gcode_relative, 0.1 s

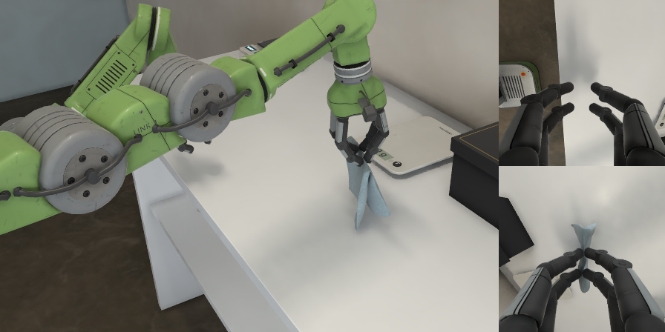R 741 -24 1043, 14 1 -99, -95 29 -13, 0, tips 18 -4 148, 18 11 148, -18 8 147, -18 -8 147. L 535 268 995, 21 0 -98, 98 0 21, 25, tips 19 20 147, 18 -20 146, -18 -20 147, -18 20 147. Camera 187 -792 1599, 34 78 -52, 89 -44 -7

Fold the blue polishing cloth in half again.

T1 G91 G1 X4.2 Y-3.5 Z-0.4 A-0.4 B-0.2 C3.1 S0.4
T2 G91 G1 X0.0 Y0.0 Z0.0 A0.0 B0.0 C0.0 S24.7
